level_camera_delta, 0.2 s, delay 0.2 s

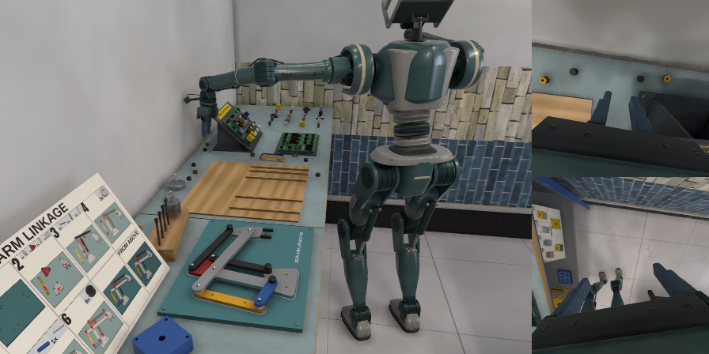R 704 411 2066, 0 100 0, 98 0 18, 110. L -260 547 1640, -13 99 3, 25 0 97, 32. Base. Camera 652, 0 42 91, 100 1 0

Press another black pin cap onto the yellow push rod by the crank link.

R500500500 L482515552507518521500 B500500500
